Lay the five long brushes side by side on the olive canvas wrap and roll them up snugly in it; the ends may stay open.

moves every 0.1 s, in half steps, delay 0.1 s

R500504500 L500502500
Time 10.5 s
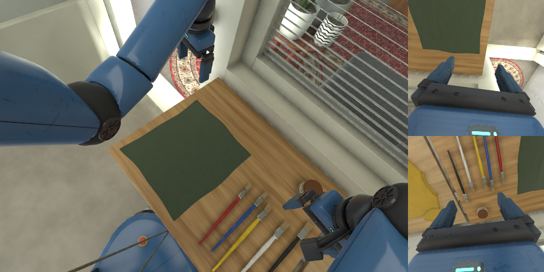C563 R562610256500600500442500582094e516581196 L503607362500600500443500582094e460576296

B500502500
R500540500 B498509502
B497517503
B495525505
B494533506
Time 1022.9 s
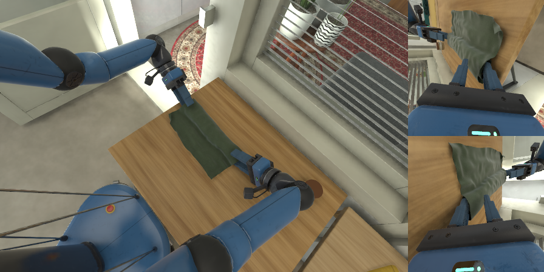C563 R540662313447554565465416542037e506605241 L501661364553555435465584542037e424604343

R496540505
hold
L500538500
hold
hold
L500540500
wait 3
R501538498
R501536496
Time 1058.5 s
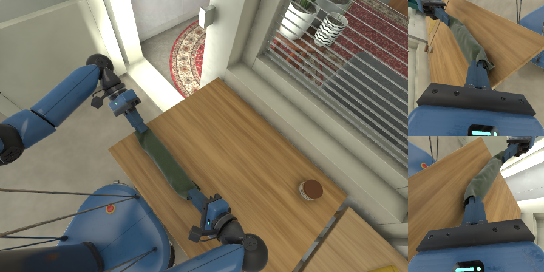C563 R503656282447554565505425566002e460622217 L463656333553555435433574508002e392622302

R502526501 L502526501497498503500
R502524501499502504500 L502524501497496503500
R501522503497504503500 L502522501499496504500
R502522501497504503500 L499522502499498504500
R502520501499502504500 L499520502497498503500
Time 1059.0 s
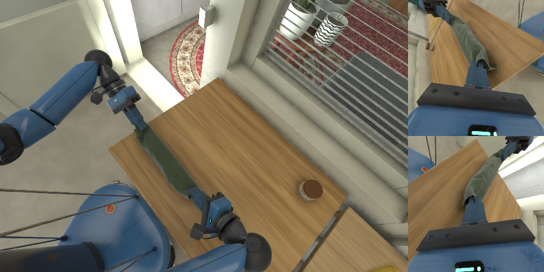C563 R504652283447554565509427568002e460622217 L464652333553555435431572504002e392622302

R503520503499502504500 L501520503497498503500
R503520503496502505500 L503520503496496505500
R504518501496504505500 L504518501
R507516503 L506516502497498503500
R509516506499502504500 L507516505497498503500
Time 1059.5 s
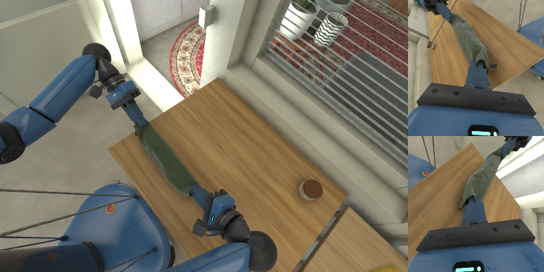C563 R504646283447554565514430570002e461622218 L464647334553555435428570500002e392622303

R510516506497502503500 L507516509497496503500
R510516508497504503500 L511516511497496503500
R512516509497504503500 L513516511497496503500
R515518510497502503500 L514516514499498504500
R518520514499502504500 L516518515499498504500
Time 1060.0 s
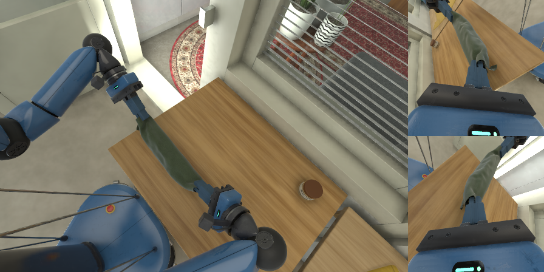C563 R507640285447555565517432571002e465622219 L467640336553554435426567496002e394622306

R519522516499504504500 L521520517497498503500
R522524520 L523524518
R524528520 L525528518
R526532521 L526532521500498500500
R528536522 L525534523
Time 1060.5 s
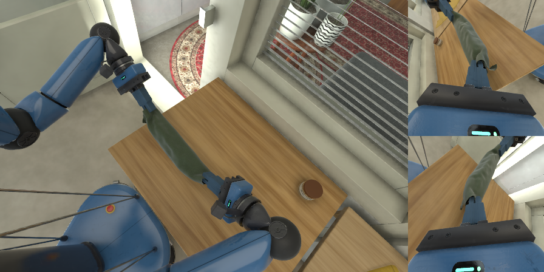C563 R513636290447554566520433572002e471621222 L473636341552554435425566494002e399621312

R528538522 L527538524
R526538521 L529540524
R526538521 L527540524
R528538522 L525538523
R527538524 L525538523
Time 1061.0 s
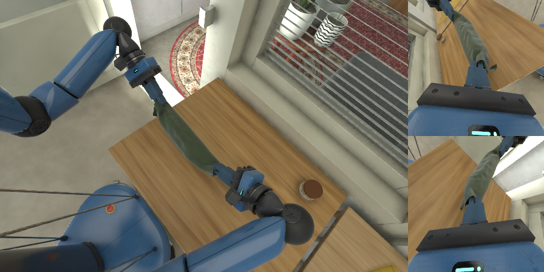C563 R520635296447554565520433572002e480619226 L480635347553554435425566494002e404619320

R525540523 L525540523
R526540521 L526542521
R528540522 L526540521
R528542522 L527540524
R528544522 L527544524
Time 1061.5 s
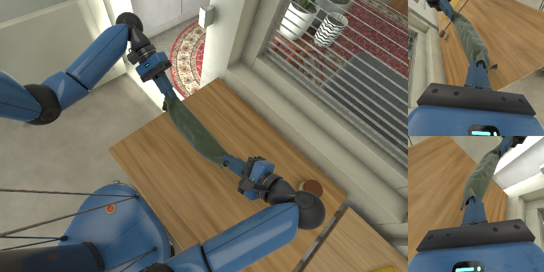C563 R528635303447554566520433571002e488616230 L488635353553554435425566494002e410616326

R528544522 L527544524
R530546522 L527544524
R528550522 L525548523
R524552520 L524552520
R518554515 L519554516
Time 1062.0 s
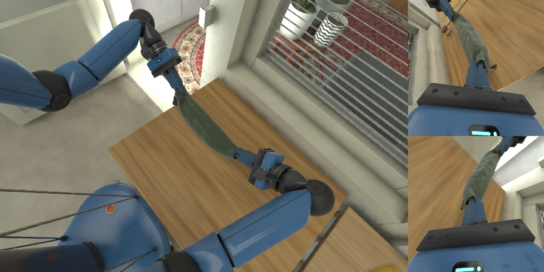C563 R536637309447554566520433571002e496612235 L495637360553554435425566494002e416612333

R512558509 L513558511
R505562504 L505562504
R501564498 L500564500
R496562494 L494564498
R493562491 L490564494
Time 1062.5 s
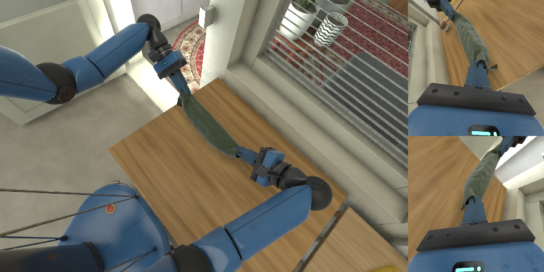C563 R539643312447554566520433571002e499610237 L499643362553554435425566494002e419609336

R489562489 L488562491
R489560489 L488558491
R490556492 L488556491
R490554492 L488554491
R488550491 L488550491
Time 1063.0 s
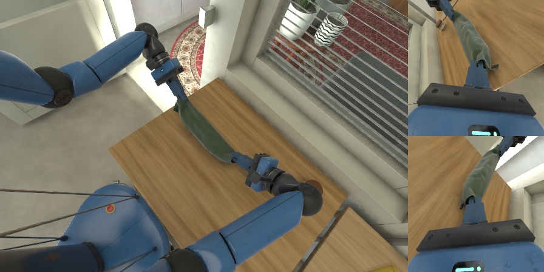C563 R536648309448554566520433571002e497612236 L496649360553554435425566494002e417611334

R489548489 L488548491
R489546489 L487546489
R490546492 L488544491
R490546492 L490544492
R491544490 L490546492
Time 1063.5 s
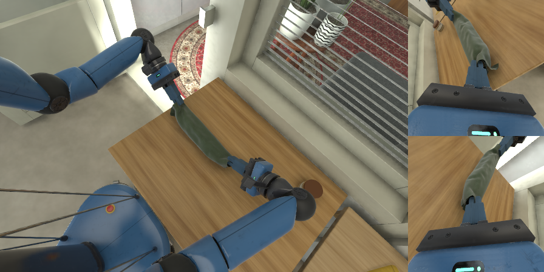C563 R533651307448554566520433571002e494613234 L493651357553555435425566494002e414613331

R492544493 L490546494
R492544493 L491544494
R491542494 L491542494
R491542494 L491542494
R493542495 L493542495
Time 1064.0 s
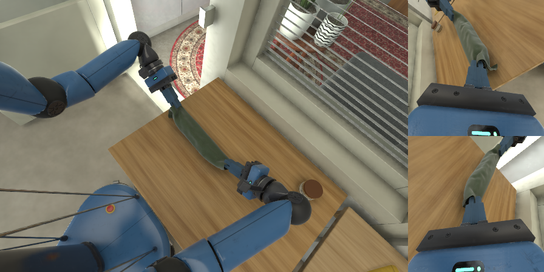C563 R531652305448554566520433571002e491615232 L491653355553554435425566494002e412614329

R494540493 L493542495
R496540494 L495542496
R495542496 L495544496
R495542496 L495542496
R495542496 L494540498
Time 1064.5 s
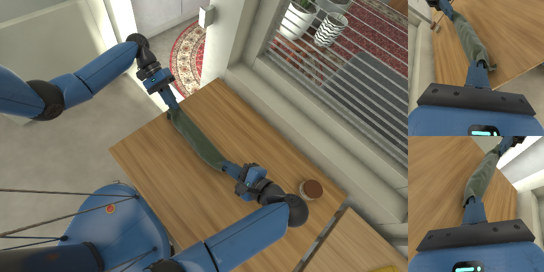C563 R529653304448554566520433571002e489615231 L489653354553554435425566494002e411615328

R497540497 L496540499
hold
hold
hold
hold
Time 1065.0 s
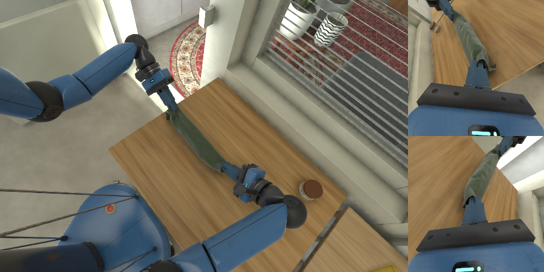C563 R529653303448554566520433571002e489616231 L488654354553554435425566494002e411615327

hold
R499540497 L498538499
R498542495 L494540498
R496544494 L493540495
R493542495 L495540496
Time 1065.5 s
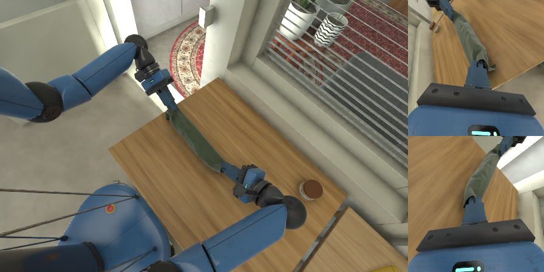C563 R528654303447554566520433571002e488616231 L488654353553554435425566494002e410616327

R493540495 L495540496
R494540493 L493542495
R494542493 L493542495
R494544493 L493542495
R494542493 L491544494
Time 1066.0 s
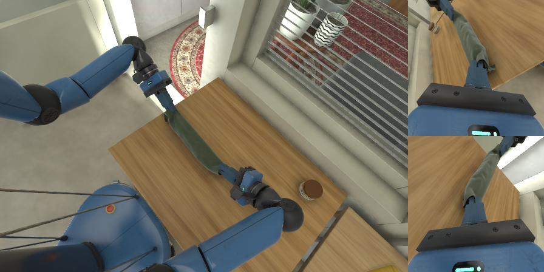C563 R526654301448554566520433571002e487617230 L486654352553554435425566494002e409616326

R494542493 L490544492
R492542493 L490542492
R490542492 L490542494
R490542492 L490542494
R490540492 L490540494
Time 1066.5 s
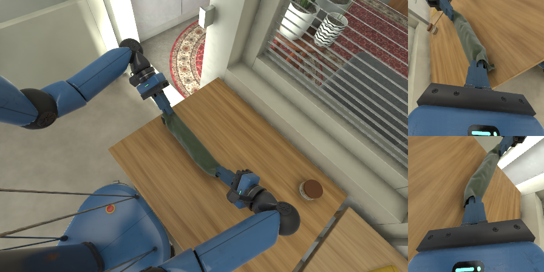C563 R524655299448554566520433571002e484618228 L484656350553554435425566494002e407617323

R490540492 L490538492
R490540492 L488538491
R488540491 L488540491
R489540489 L488540491
R491540490 L490540494
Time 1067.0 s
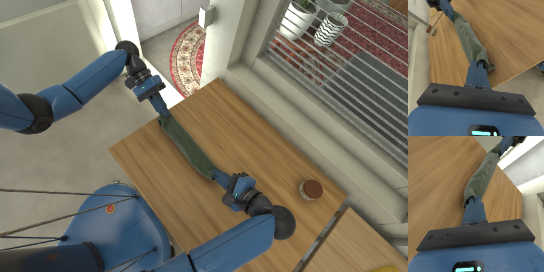C563 R521656297448554566520433571002e481619227 L481656348553555435425566494002e405618320

R491540490 L491540494
R490540492 L492540493
R492540493 L490540492
R492540493 L490540494
R492540493 L491540494
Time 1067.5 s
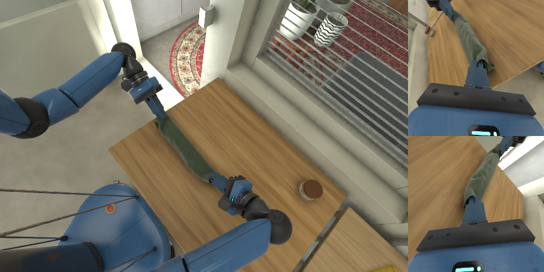C563 R519656295448554566520433571002e478619225 L479656346553555435425566494002e403619318

R492540493 L492540493
R494540493 L492540493
R494540493 L493540495
R494540493 L494540498
R495540496 L494540498
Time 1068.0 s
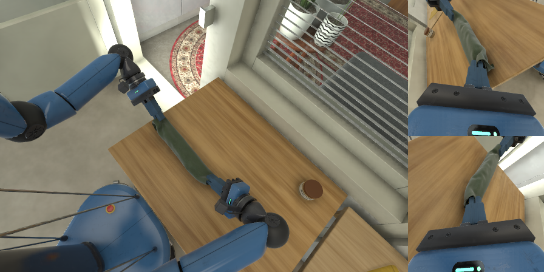C563 R517656293448554566520433571002e476620224 L477656344553554435425566494002e401620316

R495540496 L495540496
R495540496 L495540496
R497540497 L495540496
R499540497 L496540499
hold
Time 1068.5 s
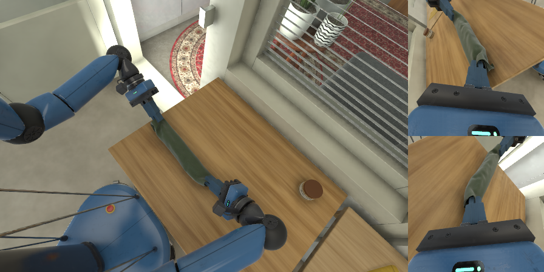C563 R516656293448554566520433571002e474620223 L476656343553554435425566494002e401620315

hold
hold
R500540500501498498500 L500540500503502497500
R500540500504494495500 L500542500507506494500
R500540500507492492500 L500542500507508492500
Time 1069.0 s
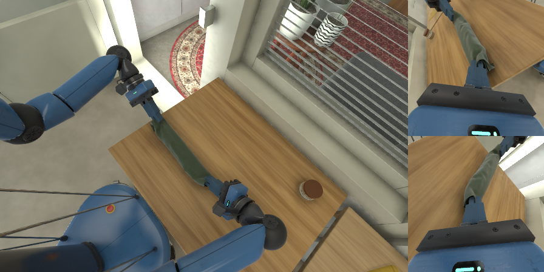C563 R516657293447554565519432571002e474620223 L476657343553555435426567496002e400620315

R500542500509492488500 L500542500508508490500
R501542498510490485500 L500542500511510487500
R500542500513486484500 L500544500513512484500
R500544500515484484500 L500544500514514482500
R500546500515484482500 L499544502515516482500
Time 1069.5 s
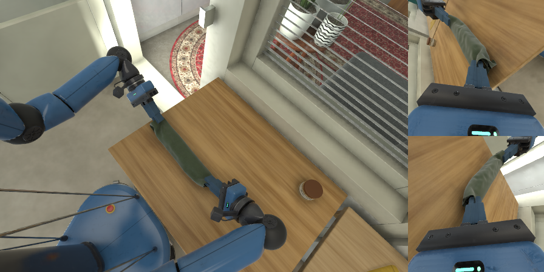C563 R516657293447554565502424565002e475620223 L476658343553555435435575510002e401620315

R500546500514486482500 L499544502515516484500
R500544500513488484500 L500544500513514484500
R500542500512488485500 L498542499512512485500
R500542500510490487500 L498542499511510489500
R502542501508492490500 L498542499508508490500
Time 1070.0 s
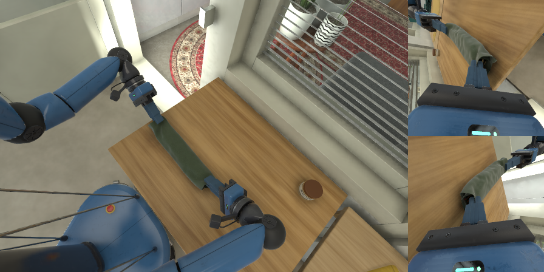C563 R516659292447554565482418554002e475620223 L476658344553555435449582528002e401620315

R500542500507494494500 L500540500506506491500
R501540498504496495500
hold
R500540500
hold
